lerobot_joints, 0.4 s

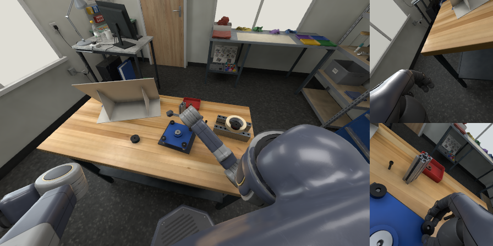R joints 52 24 -60 105 -9 -96 54, 476 -299 863, 0 1 -100, 69 -72 -1, 21, tips 14 27 124, 23 64 125, 6 62 125, -10 42 56, -22 42 51. L joints 3 63 77 101 -26 -107 -85, 410 470 944, 0 0 -100, -100 -1 0, 73, tips 15 -3 125, 24 -91 126, 6 -91 126, -10 -40 66, -21 -39 60. Torso joints 580. Base. Head -30 50. Camera 100 -39 1437, 56 -32 -76, -50 -87 0
{"right_j1.pos": 51.6, "right_j2.pos": 24.5, "right_j3.pos": -60.0, "right_j4.pos": 105.3, "right_j5.pos": -8.9, "right_j6.pos": -96.2, "right_j7.pos": 53.8, "right_grip.pos": 21, "right_thumb_x.pos": 13.5, "right_thumb_y.pos": 26.9, "right_thumb_z.pos": 123.8, "right_index_x.pos": 23.2, "right_index_y.pos": 63.6, "right_index_z.pos": 125.2, "right_middle_x.pos": 5.6, "right_middle_y.pos": 61.6, "right_middle_z.pos": 124.8, "right_ring_x.pos": -9.7, "right_ring_y.pos": 42.4, "right_ring_z.pos": 56.1, "right_little_x.pos": -21.8, "right_little_y.pos": 41.5, "right_little_z.pos": 50.8, "left_j1.pos": 2.8, "left_j2.pos": 62.9, "left_j3.pos": 77.1, "left_j4.pos": 100.7, "left_j5.pos": -25.9, "left_j6.pos": -106.6, "left_j7.pos": -84.9, "left_grip.pos": 76, "left_thumb_x.pos": 15.1, "left_thumb_y.pos": -2.8, "left_thumb_z.pos": 124.5, "left_index_x.pos": 24.0, "left_index_y.pos": -90.6, "left_index_z.pos": 125.5, "left_middle_x.pos": 6.5, "left_middle_y.pos": -90.6, "left_middle_z.pos": 125.6, "left_ring_x.pos": -9.7, "left_ring_y.pos": -40.5, "left_ring_z.pos": 66.3, "left_little_x.pos": -20.9, "left_little_y.pos": -38.8, "left_little_z.pos": 60.0, "t1.pos": 579.8, "forward.pos": 0.0, "left.pos": 0.0, "turn_left.pos": 0.0, "pan.pos": -29.7, "tilt.pos": 49.6}

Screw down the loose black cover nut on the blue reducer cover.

{"right_j1.pos": 36.0, "right_j2.pos": 30.2, "right_j3.pos": -52.3, "right_j4.pos": 96.5, "right_j5.pos": -14.6, "right_j6.pos": -112.1, "right_j7.pos": 79.4, "right_grip.pos": 6, "right_thumb_x.pos": 18.0, "right_thumb_y.pos": 37.2, "right_thumb_z.pos": 121.8, "right_index_x.pos": 22.3, "right_index_y.pos": 56.9, "right_index_z.pos": 123.3, "right_middle_x.pos": 5.6, "right_middle_y.pos": 55.6, "right_middle_z.pos": 122.5, "right_ring_x.pos": -10.7, "right_ring_y.pos": 43.4, "right_ring_z.pos": 56.1, "right_little_x.pos": -21.5, "right_little_y.pos": 41.5, "right_little_z.pos": 50.7, "left_j1.pos": 2.9, "left_j2.pos": 62.9, "left_j3.pos": 77.1, "left_j4.pos": 100.8, "left_j5.pos": -25.9, "left_j6.pos": -106.8, "left_j7.pos": -85.0, "left_grip.pos": 76, "left_thumb_x.pos": 15.2, "left_thumb_y.pos": -2.0, "left_thumb_z.pos": 124.5, "left_index_x.pos": 23.9, "left_index_y.pos": -90.8, "left_index_z.pos": 125.5, "left_middle_x.pos": 6.4, "left_middle_y.pos": -90.8, "left_middle_z.pos": 125.6, "left_ring_x.pos": -9.8, "left_ring_y.pos": -40.5, "left_ring_z.pos": 66.4, "left_little_x.pos": -20.7, "left_little_y.pos": -38.7, "left_little_z.pos": 60.0, "t1.pos": 579.8, "forward.pos": -0.1, "left.pos": 0.0, "turn_left.pos": 0.0, "pan.pos": -29.7, "tilt.pos": 49.6}
